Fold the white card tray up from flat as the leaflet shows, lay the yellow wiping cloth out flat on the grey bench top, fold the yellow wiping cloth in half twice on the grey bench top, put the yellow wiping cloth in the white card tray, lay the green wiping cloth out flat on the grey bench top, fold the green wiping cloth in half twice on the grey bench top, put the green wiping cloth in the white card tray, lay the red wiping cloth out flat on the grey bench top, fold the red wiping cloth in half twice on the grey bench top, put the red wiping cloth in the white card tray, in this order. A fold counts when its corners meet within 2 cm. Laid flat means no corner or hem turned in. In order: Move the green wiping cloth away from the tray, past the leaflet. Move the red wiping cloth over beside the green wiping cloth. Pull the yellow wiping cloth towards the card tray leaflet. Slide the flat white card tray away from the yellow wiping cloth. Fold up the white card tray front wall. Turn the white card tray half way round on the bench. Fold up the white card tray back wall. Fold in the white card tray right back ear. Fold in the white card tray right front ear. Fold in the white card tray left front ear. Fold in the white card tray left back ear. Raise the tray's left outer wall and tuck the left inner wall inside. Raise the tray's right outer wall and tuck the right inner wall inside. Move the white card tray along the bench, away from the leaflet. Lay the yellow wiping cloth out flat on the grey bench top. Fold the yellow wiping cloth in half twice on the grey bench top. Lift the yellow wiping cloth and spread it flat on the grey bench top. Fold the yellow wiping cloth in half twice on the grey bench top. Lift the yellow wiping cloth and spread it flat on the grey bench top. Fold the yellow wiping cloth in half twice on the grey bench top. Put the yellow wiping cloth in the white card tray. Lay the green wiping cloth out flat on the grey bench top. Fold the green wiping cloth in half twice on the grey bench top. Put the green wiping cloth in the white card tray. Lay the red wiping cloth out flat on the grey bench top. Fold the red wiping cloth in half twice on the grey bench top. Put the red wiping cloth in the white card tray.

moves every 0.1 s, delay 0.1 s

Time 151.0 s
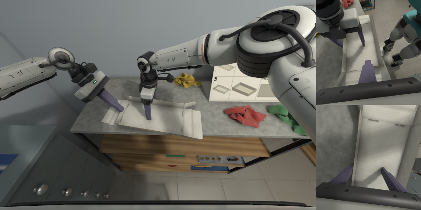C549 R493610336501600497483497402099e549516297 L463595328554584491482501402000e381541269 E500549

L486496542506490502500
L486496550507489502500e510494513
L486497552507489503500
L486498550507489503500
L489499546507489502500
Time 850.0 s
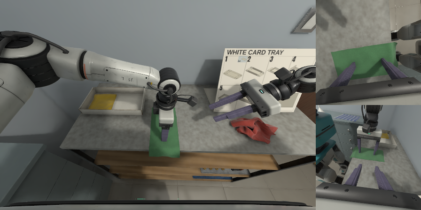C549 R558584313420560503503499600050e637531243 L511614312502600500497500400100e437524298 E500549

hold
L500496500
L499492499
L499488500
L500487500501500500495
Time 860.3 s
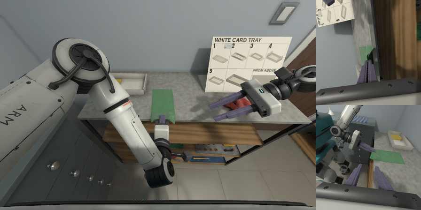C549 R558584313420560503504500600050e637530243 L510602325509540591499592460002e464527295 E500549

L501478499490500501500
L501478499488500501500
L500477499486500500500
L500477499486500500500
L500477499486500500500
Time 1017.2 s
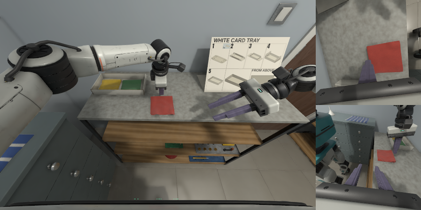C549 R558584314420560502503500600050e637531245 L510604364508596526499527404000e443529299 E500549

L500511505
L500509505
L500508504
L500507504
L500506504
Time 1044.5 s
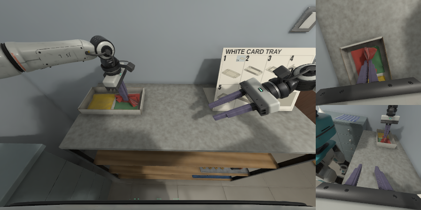C549 R558584314420560502503500600050e637531245 L463603350509599509488510401004e403525288 E500549

L500507495501500500500
L500506496501500500500
L499506497502499500500
L499505497502499499500
L499505497502499499500
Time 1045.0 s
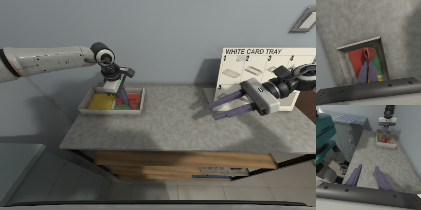C549 R558584314420560502503500600050e637531245 L463606348509599513489514402004e401526287 E500549

hold
hold
hold
hold
L500501499505500500500
L499501498510500500500
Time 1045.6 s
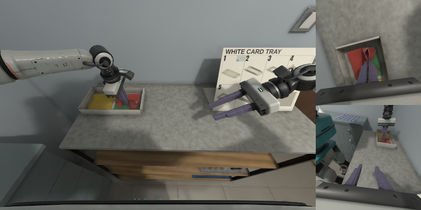C549 R558584314420560502503500600050e637531245 L463607348510598515490516402004e399527286 E500549

L498501497511500499500
L499501497511500499500
L500501497511500499500
L500500497511500499500
L500500497511500499500
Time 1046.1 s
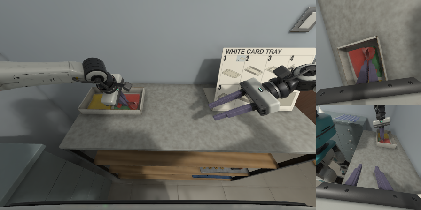C549 R558584314420560502503500600050e637531245 L462607347511593536490537408004e392527280 E500549

L500501497510500499500
L501501498506500499500
L500500500
L500500501501500500500
hold
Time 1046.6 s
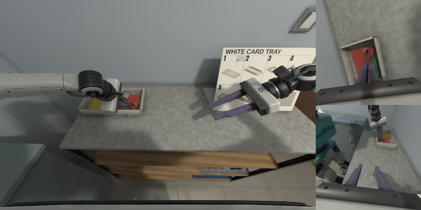C549 R558584314420560502503500600050e637531245 L462607346512588547491548413004e388528277 E500549

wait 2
L500500500500500500514
L500499500500500500506
hold
L500499500
hold
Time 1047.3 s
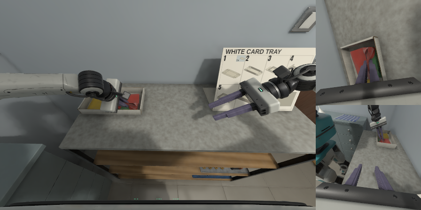C549 R558584314420560502503500600050e637531245 L462606346512587547491548413008e388528277 E500549

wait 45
L500500500500500500510
L500499499
L500498499
L500496499499500500500
L501495498498500500503
L500494498
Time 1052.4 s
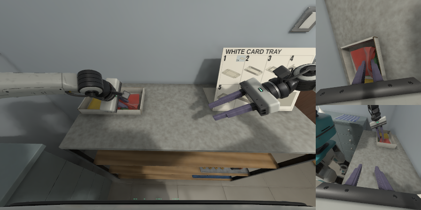C549 R558584314420560502503500600050e637531245 L463605345512588547491548413020e388528277 E500549

L500493497499500500500
L500492497498500500500
L499491496498500500504
L499490496497500500500
L500488495496499500500
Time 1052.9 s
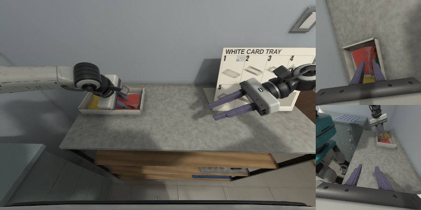C549 R558584314420560502503500600050e637531245 L462601344512589544491545411028e388526276 E500549

L501486495495499501500e503488501
L500485494495499501500
L500483494495499501500
L500482494495499500506
L500481493494499500500
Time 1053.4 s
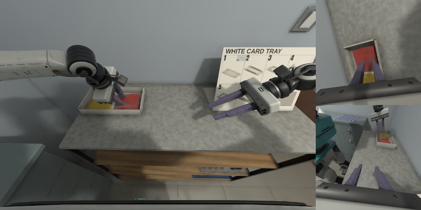C549 R558583314420560502503500600050e637531245 L462593341511592537492537408028e389520276 E500549

L500480491493499501509
L500478489493499501500
L500476488492499501503
L500473487492498500500
L501474489493498500500
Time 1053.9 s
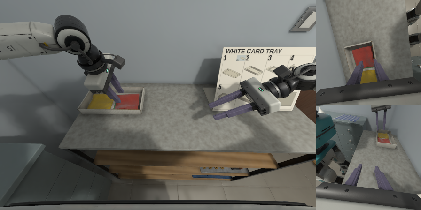C549 R558583314420560502503500600050e637531245 L462582335509596525493525403040e390515276 E500549

L501484493
L500495498498500501500
hold
hold
hold
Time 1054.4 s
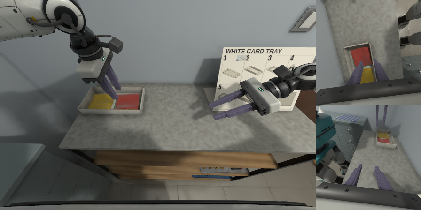C549 R558583314420560502503500600050e637531244 L462575332508598518495519402040e392512277 E500549

hold
R502494491500500500506 L494496486500499500508e491495490
R504489483500500500512 L487491473500499500516
R504486478 L483487467
R504486478500500500518 L483487468500499500519
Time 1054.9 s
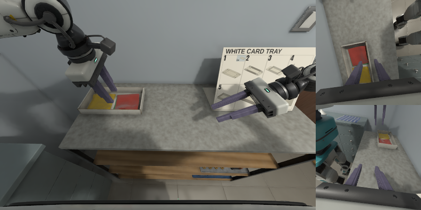C549 R559580310420560502503500600050e638532241 L459573325508598519496519402055e388511273 E500549

R504487479 L483489468
R505487479500499500506 L483489467499499500508
R505486480 L484489467499499500500
R505485480499500500506 L485489469499499500508
R505486479 L484489469
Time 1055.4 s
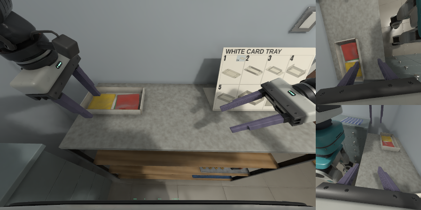C549 R562573298420561503503499600080e640533228 L450567307508598519498519402079e378512259 E500549

R503487481 L484489471499499500500e487502475
R501492488 L489494482
L496498494
hold
hold
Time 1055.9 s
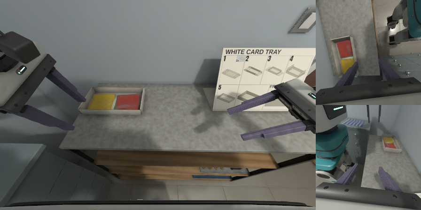C549 R563569292421561503503500600080e640535220 L445563298508598519499519402080e372514249 E500549

hold
hold
L500501500
hold
hold
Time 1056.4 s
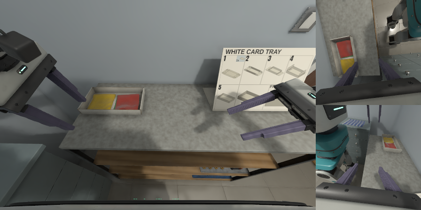C549 R563569292420561502503500600080e640535221 L445564298508598518499518402080e372514250 E500549

hold
hold
hold
hold
hold
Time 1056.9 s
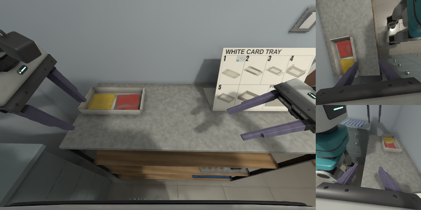C549 R563569292420561502503500600080e640535221 L445564298508598518499518402080e372514250 E500549

hold
hold
hold
hold
hold
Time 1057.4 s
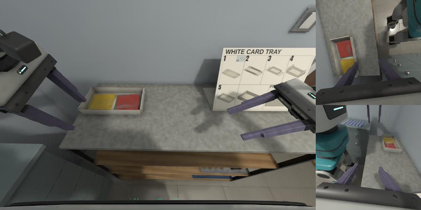C549 R563569292420561502503500600080e640535221 L445564298508598518499518402080e372514250 E500549

done
